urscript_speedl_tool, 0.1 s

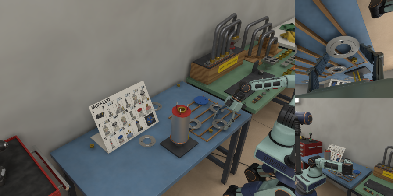R 477 1117 1339, -45 87 -20, 40 0 -92, 105. Base. Camera 1144, 0 57 82, 100 0 0

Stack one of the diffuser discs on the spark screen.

speedl(in_tool([0.000, 0.000, 0.000, 0.00, 0.00, 0.00]), a=5)
rq_move(70)
set_base([0.000, 0.000, 0.00])
